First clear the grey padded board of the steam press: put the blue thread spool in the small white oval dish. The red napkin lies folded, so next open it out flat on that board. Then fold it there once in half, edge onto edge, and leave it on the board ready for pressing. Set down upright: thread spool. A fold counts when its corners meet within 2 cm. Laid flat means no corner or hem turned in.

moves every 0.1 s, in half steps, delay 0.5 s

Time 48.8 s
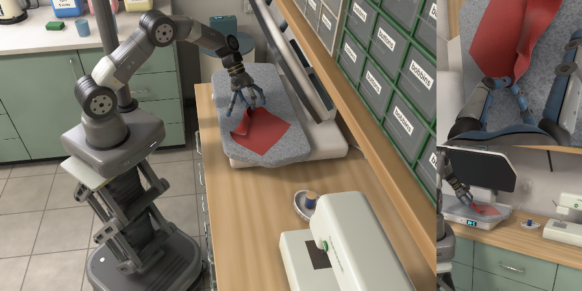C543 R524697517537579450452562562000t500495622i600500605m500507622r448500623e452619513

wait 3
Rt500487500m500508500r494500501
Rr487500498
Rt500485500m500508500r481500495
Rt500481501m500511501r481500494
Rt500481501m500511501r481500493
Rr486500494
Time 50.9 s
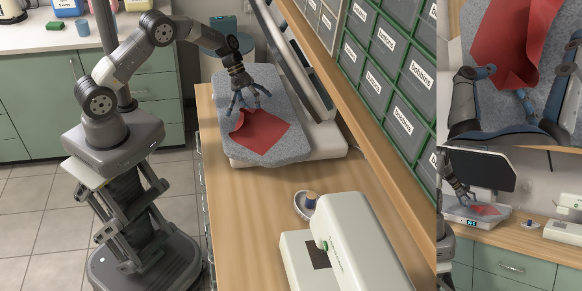C543 R525696517537579451452562562047t500463623i600500605m500524623r408500611e452619513

R495474496521488519500m500503502
R495472486522486520500m500494499
R496476479524486521500m500491498
R496480472524486521500m500492497
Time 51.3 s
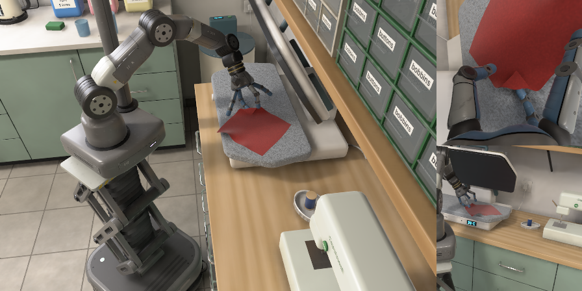C543 R524696517536581454450558564051t500463623i600500605m500528624r405500609e452618511

R498486463521484522500
R501490453520482523500
R501496447520482523500
R499500443518482522500
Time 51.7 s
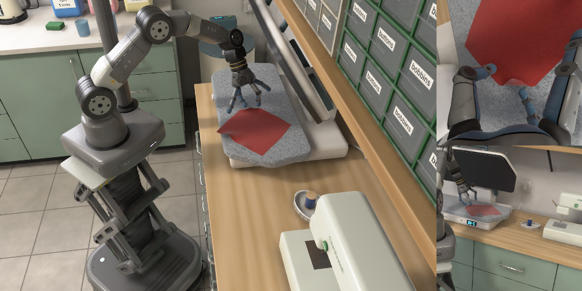C543 R523691516527592471437540567054t500463623i600500605m500531625r404500608e451612504

R498502448514484518500
R498502460510488513500
R497500478505494506500
R497498490500498503500
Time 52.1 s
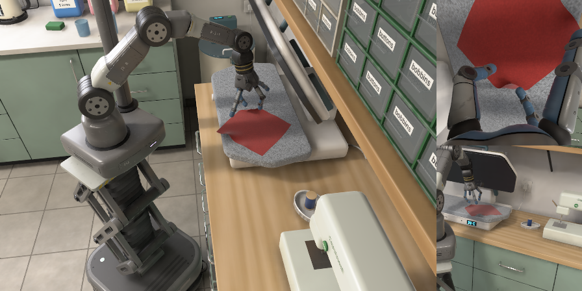C543 R523689509513599489424517563049t500463623i600500605m500525623r404500608e454612495

R497498498
R496498499500500500500
hold
hold
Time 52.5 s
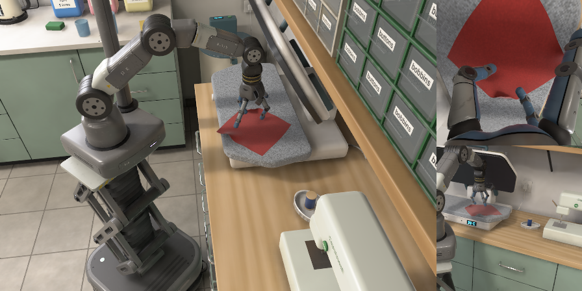C543 R523690500502600500417502556049t500463623i600500605m500525623r404500608e457614490

R498498503500506500500
R498500509502512501500
R497500513504520501500
R497500518504526501500
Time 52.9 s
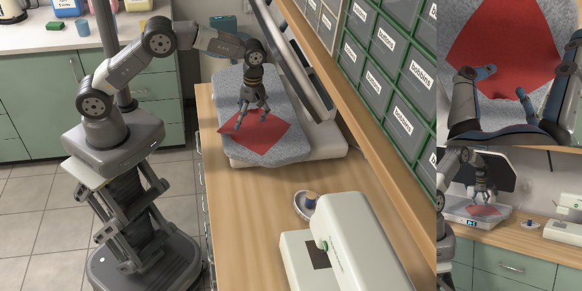C543 R523690498500600500416500555049t500463623i600500605m500525623r404500608e457615489

R496500522504530501500
R497500523506532499500
R497500523506534499500
R497500523504534501500
R497502523504534501500
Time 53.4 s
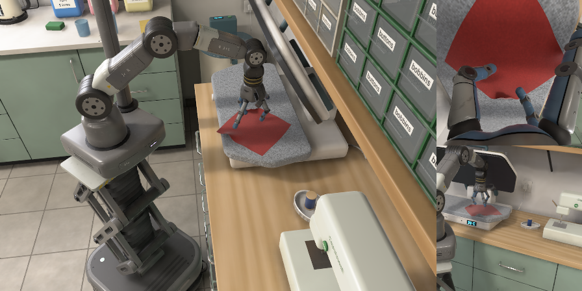C543 R523691501500600502423498564049t500463623i600500605m500525623r404500608e458616490

R496502525506534499500
R496502525507534501500
R497500523507532501500
R497500523506532499500
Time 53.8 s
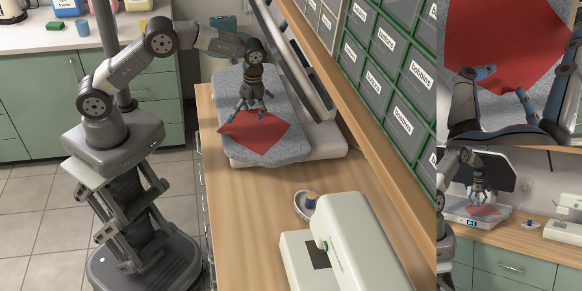C543 R523691506500600505442496581049t500463623i600500605m500525623r404500608e458616492

R497500523504534501500
R495502519504530501500
R496506515504524501500
R497516518503516500500
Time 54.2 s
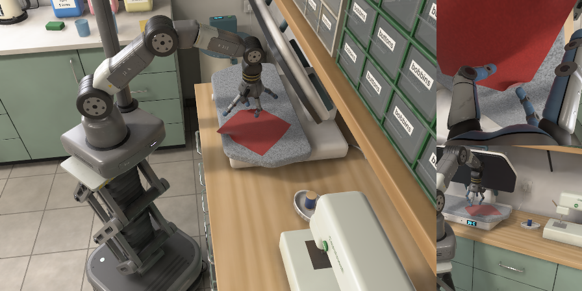C543 R523692511501600509462492592049t500463623i600500605m500525623r404500608e458616493

R496526522
R495520532
R494506541
R493500545
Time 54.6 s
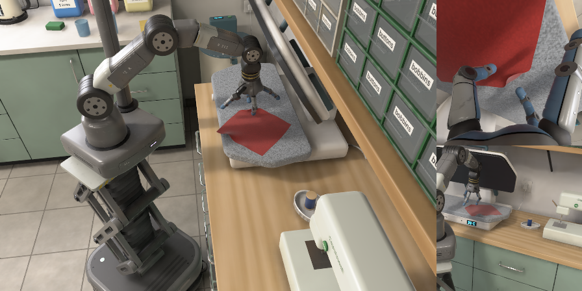C543 R523693516503599512485489598049t500463623i600500605m500525623r404500608e457616494

R493498545
R494496546
R493496545
R495488542
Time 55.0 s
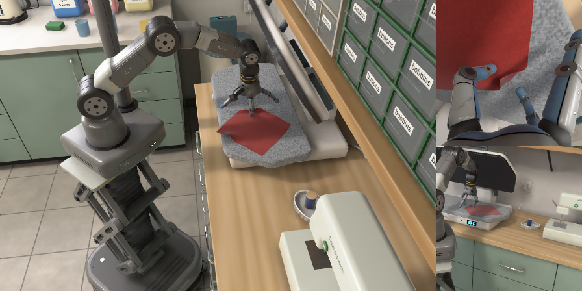C543 R523698521504599512492488599049t500463623i600500605m500525623r404500608e458618497

R496478538
R495470526
R495468514
R496478505
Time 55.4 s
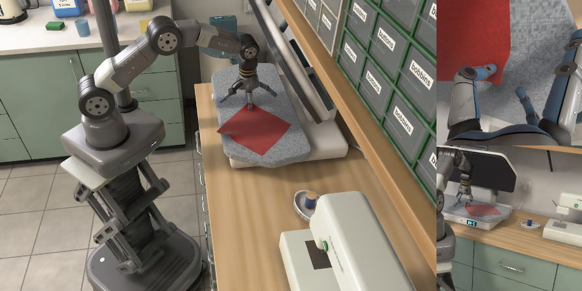C543 R522698532504599512492488599049t500463623i600500605m500525623r404500608e458621503

R497490500
hold
hold
hold
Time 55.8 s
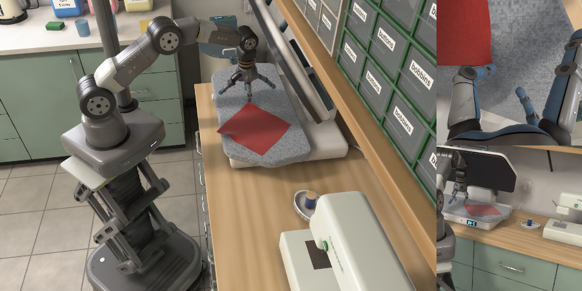C543 R522694539504599512492488599049t500463623i600500605m500525623r404500608e458622506

R499498482t500484500i479500513m500518501r519500511
R501498460497500500500t500482500i458500518m500529500r539500515
R503498431494502501500r538500513
R504500410493502502500t500494500i474500506
R504500397490500503500m500507499
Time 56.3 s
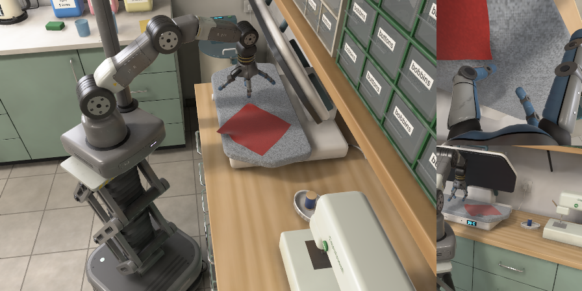C543 R521691540504599512492488599049t500463623i600500605m500525623r404500608e457621506

R504500394489500501500
R504504397490502503500r502500500
R506508408490502503500
R502518438493500502500
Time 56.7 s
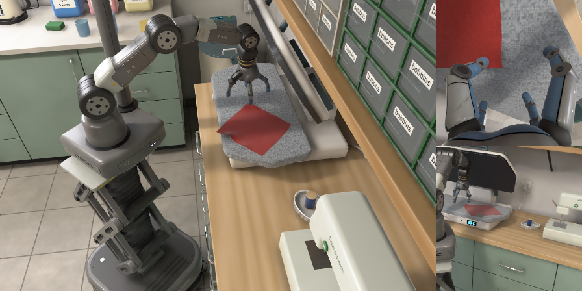C543 R522692529504599510493491599090t500446623i563500623m500550624r439500622e457618500

R498526473498500503500
R498518493498500503500
hold
hold
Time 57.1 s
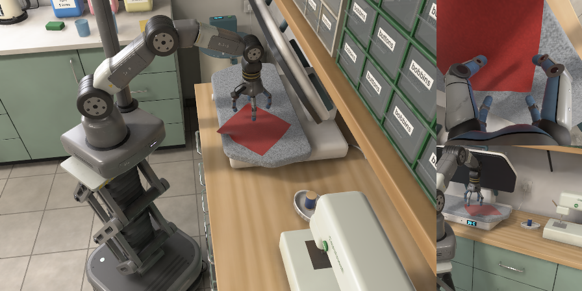C543 R524693506502600503493497600095t500445623i556500624m500554623r445500623e458617491

hold
hold
hold
hold
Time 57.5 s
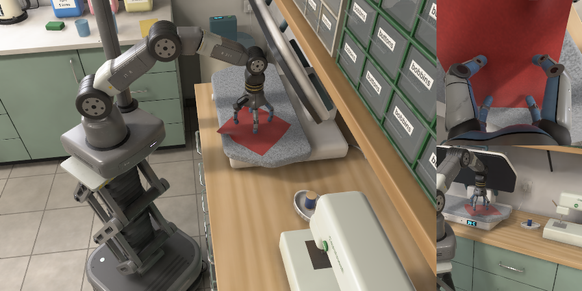C543 R524697500500600501493499600095t500445623i556500624m500554623r445500623e460619490

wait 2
R497498500
R497502500
R497506500
R496508499
R496508499
R497506500
R497498500i499500500
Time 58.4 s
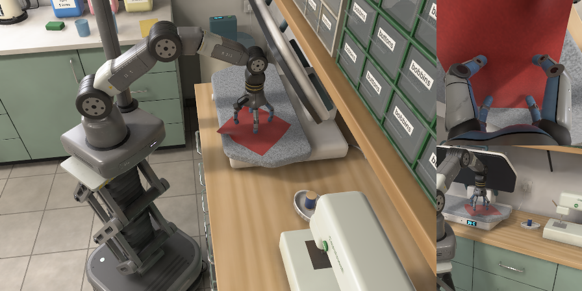C543 R524697501500600500493500600095t500445623i556500624m500554623r445500623e460619491

hold
hold
hold
hold
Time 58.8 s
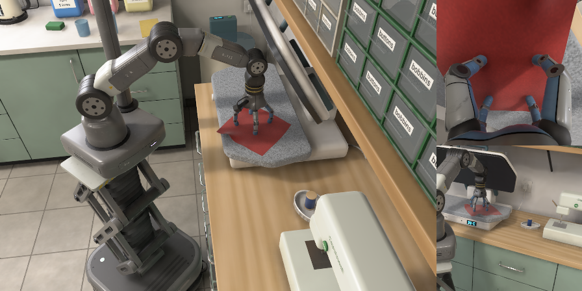C543 R524699501500600500493500600095t500445623i556500623m500554623r445500623e461620491

hold
Ri499500500
R496498502501496498500
R496498505501490498500
R497500510498482499500i498500500
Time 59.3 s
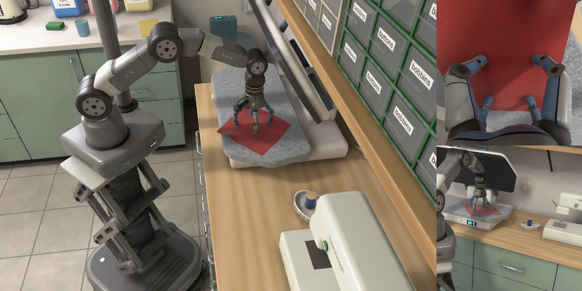C543 R524699501499600500493500600095t500445623i555500623m500554623r445500623e461620491

R497500513498474499500
R498500516500468500500i498500500
R497500518501466498500
R497500518501466498500
R497500518498466499500
R497500518498466499500
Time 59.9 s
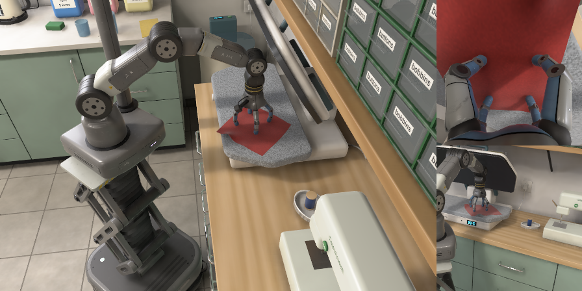C543 R524699502500600500483500599095t500445623i555500623m500554623r445500623e460620492

R497500518500466497500
R497500518501466498500i498500500
R498500519501466498500
R499500517498466499500m500502501
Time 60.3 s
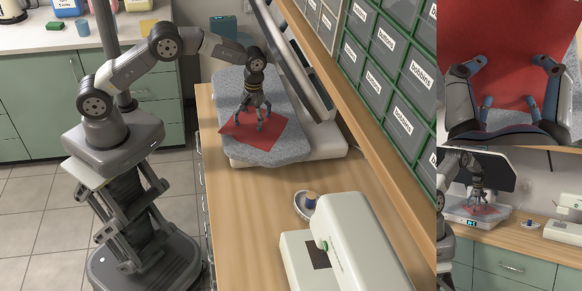C543 R524699506499600500459499591095t500445623i556500623m500554623r445500623e461620493

R498500516498470499500
R496500512501476498500i499500501
R495500506501484498500i501500500m500501500
R498500503498492499500
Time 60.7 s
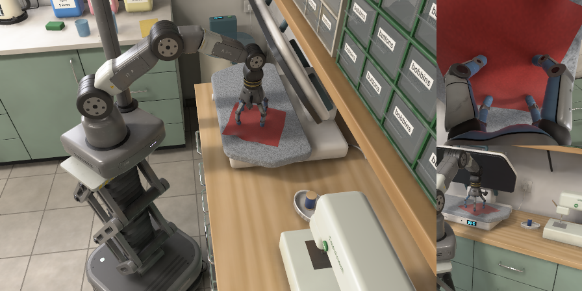C543 R524699509500600500440499580095t500445623i555500623m500554623r445500623e460620495

Ri501500500
hold
hold
R497500500500498497500
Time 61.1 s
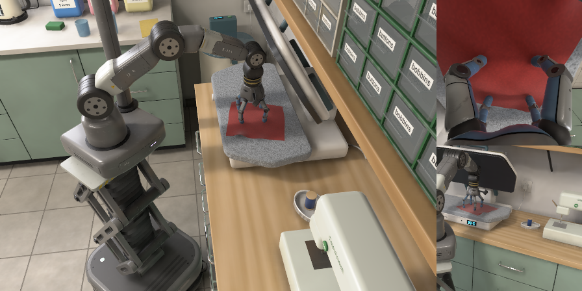C543 R524699513500600501423499564096t500445623i554500623m500555624r445500623e460621496

R497500500500494497500
R497502500500490500500
R499500502500484500500m500499500
R500500503498480499500
R500500503498480499500i499500501
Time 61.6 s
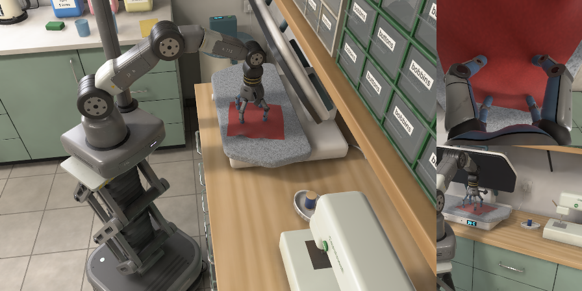C543 R524699513500600500421500562097t500445623i555500623m500556623r445500623e460621497

R499500502498482499500
R499500502500486497500
R499500502500492497500
R498502499
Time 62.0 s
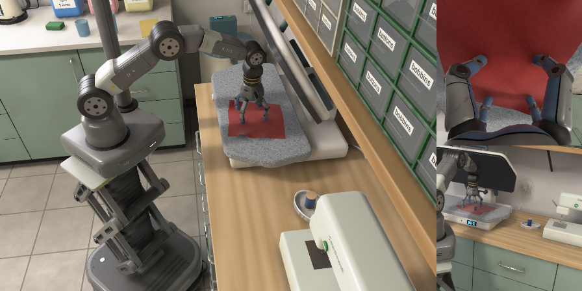C543 R524699514500600500416500554096t500445623i555500623m500555623r445500623e461622497

Ri498500500
Rm500499501
hold
Ri498500500
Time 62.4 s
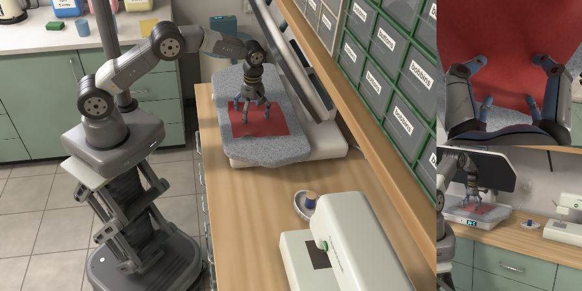C543 R524699514500600500410500544096t500445623i556500623m500555623r445500623e461622497

hold
R498496499
R497480500501502498500
R488464506501506498500i501500500
R464460523500518500500i501500500
R442466541500528500500
R430476554500530500500m500501500
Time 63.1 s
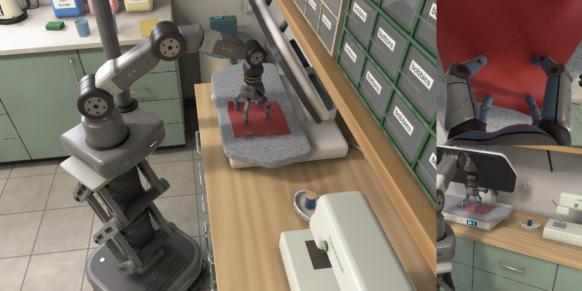C543 R524699515500600500410500543096t500445623i554500623m500555623r445500623e461622497

R428486553502530501500
R444492540502524501500
R464494523500514500500
R484496511500506500500
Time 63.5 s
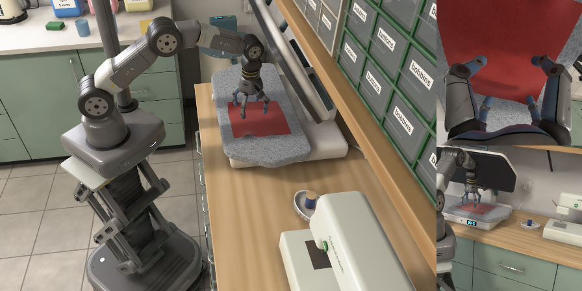C543 R520693518500600500414500551095t500445623i554500623m500554624r445500623e455615499

R495498504
hold
hold
Rt500494501i487500500m500487500r514500501
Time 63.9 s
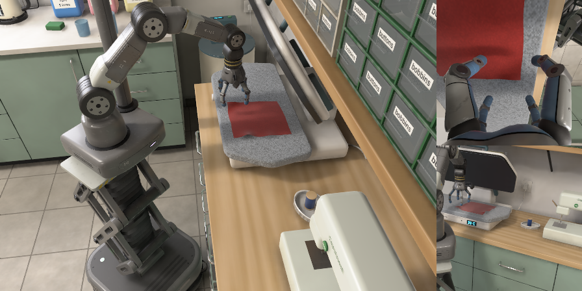C543 R508691528501600500425500566096t500445623i554500623m500555624r445500623e449609502

Rt500489500i482500500m500483501r517500501
Rt500481496i483500500m500484501r517500500
Rt500481494i486500500m500486501r514500500
Rt500484494m500486500
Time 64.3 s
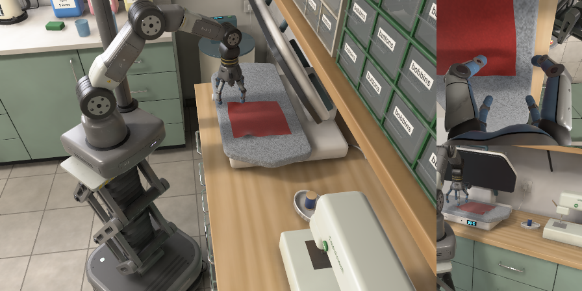C543 R506690529501600500427500568096t500445623i554500623m500555624r445500623e447608502

Rt500488496m500486499
Rt500491496m500488498
Rt500491495
Rt500491494
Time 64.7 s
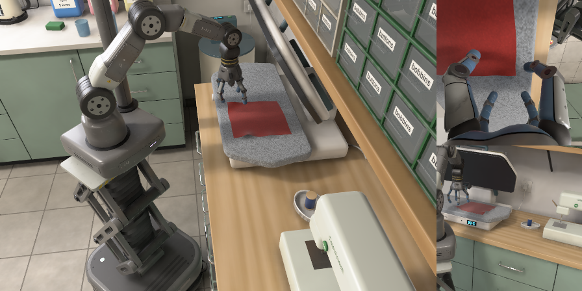C543 R506690529501600500427500568095t500430622i538500624m500539625r461500624e447608502

Rt500492495
hold
hold
R501498498500506500500t500501500
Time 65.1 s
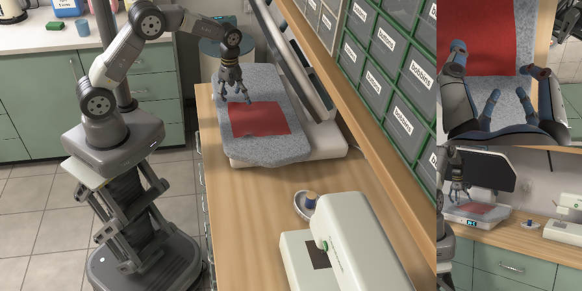C543 R506690529501600500427500568096t500414616i531500623m500524624r468500624e447608502

R504500501502512501500
R509500502502518501500
R514500501502524501500t500499499
R517502501502530501500
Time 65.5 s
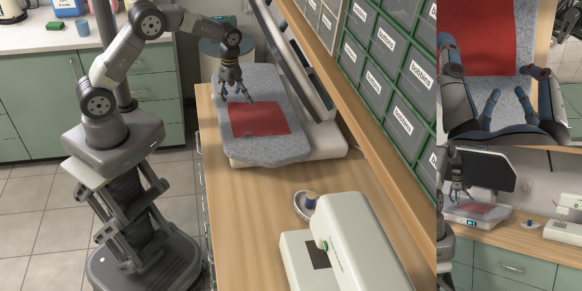C543 R506690529501600500427500568103t500405610i531500623m500522623r468500624e447608502

R519502502502534501500
R516504502502534501500t500499500
R518502503503532500500
R519502502503532500500
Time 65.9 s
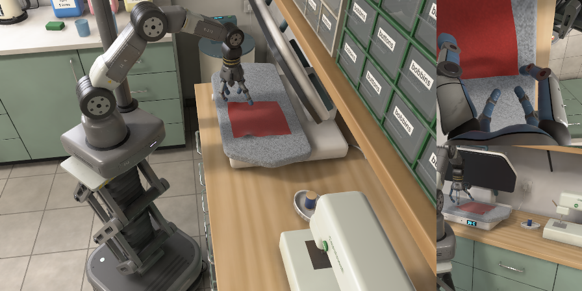C543 R508691529500600501436499577102t500406610i531500623m500522623r468500624e450610503

R519502502502532501500t500502501
R518504503502532501500
R515504504503532500500t500501500
R512504501503530500500t500499499
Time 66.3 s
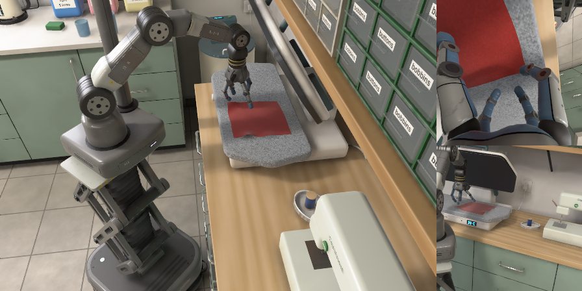C543 R512692530499600502455498589104t500405609i531500623m500522623r468500624e452613503

R508506499502526501500
R507514501502514501500
R504522501t500499500
R500516500
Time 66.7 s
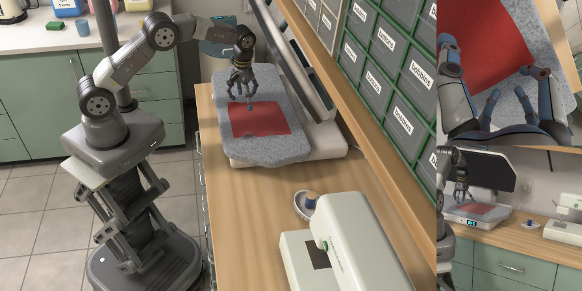C543 R517693531499600504481496598102t500407610i531500623m500522623r468500624e456618504

hold
Rt500502501
hold
Rt500501500
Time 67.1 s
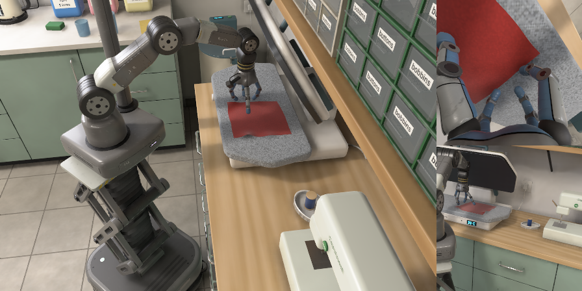C543 R519697531499600505493495600103t500405609i531500623m500522623r468500624e458621504

R498502499500500497500t500499499
R498506499500498497500
R498504499
R498502499
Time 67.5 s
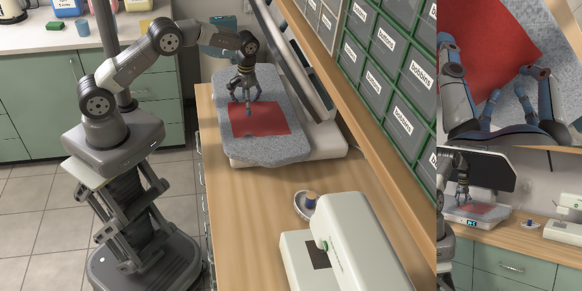C543 R519698531499600505493495600103t500406610i531500623m500522623r468500624e459622504

R497500500
R497502500
hold
R498500499
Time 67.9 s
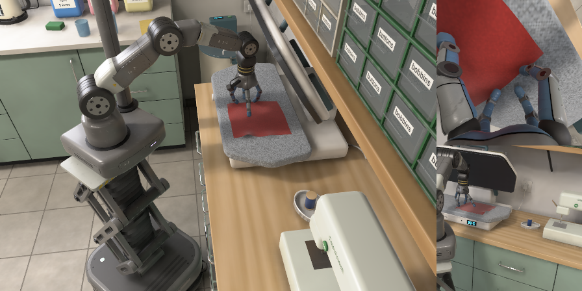C543 R519699531500600505492495600103t500405609i531500623m500522623r468500624e458622504

hold
hold
Ri492500500r508500499
hold
hold
Rr504500500
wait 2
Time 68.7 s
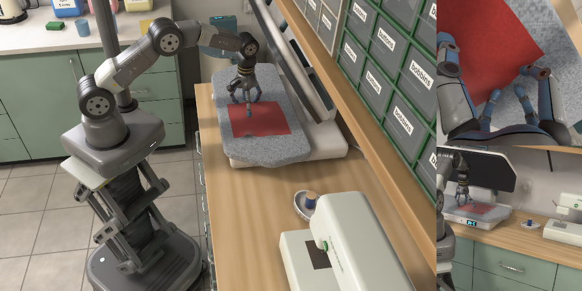C543 R519699531500600505492495600103t500405609i531500623m500522623r469500624e459622504

hold
hold
hold
Ri505500500m500495500r506500500
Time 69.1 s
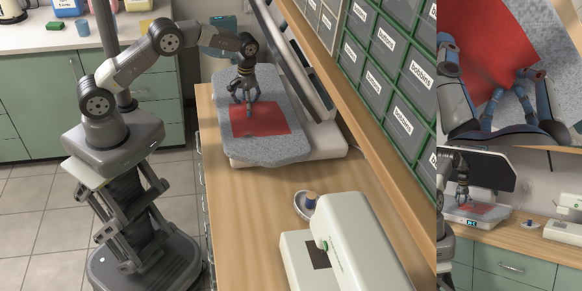C543 R519699531500600505492495600103t500405609i523500623m500522623r477500623e459622504

hold
hold
Rr503500500
hold
Ri502500501
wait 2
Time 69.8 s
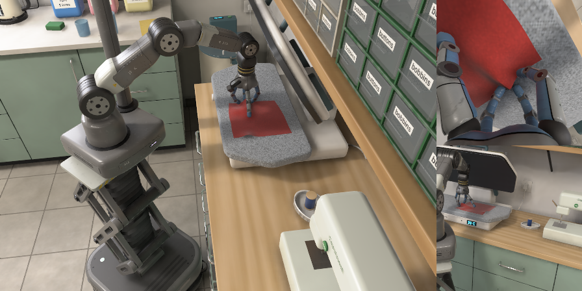C543 R520699531500600505492495600099t500405609i526500622m500518623r482500623e459622504

hold
R496500502488498499500
R496500505474498498500
R496498505467500497500
R496496505464500497500
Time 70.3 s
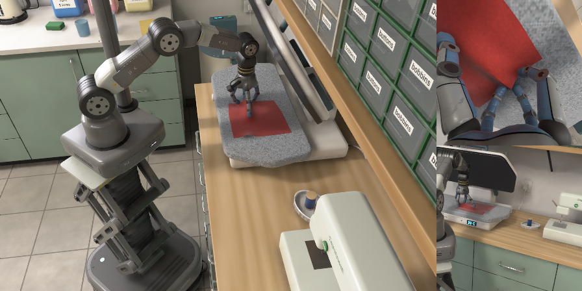C543 R520699531500600505492495600098t500405609i527500623m500517623r483500623e459622504

R498496503464500497500m500500501
R499496502465500496500
R500496500465500496500m500501502
R501496496468500495500m500503502
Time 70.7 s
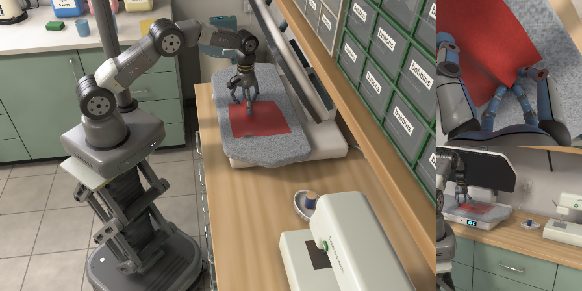C543 R520699531501600493491507599098t500405609i527500623m500517623r483500623e459624507

R500498490474500498500m500504502
R499498484478500498500m500505501
R499498482m500505501
R498498483m500506500
